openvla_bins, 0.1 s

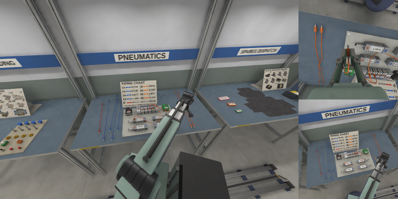R 280 149 883, -1 74 67, -93 23 -27, 10. Base. Camera 852, 0 -76 -65

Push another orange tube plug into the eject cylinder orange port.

115 127 128 148 117 130 16 128 128 128
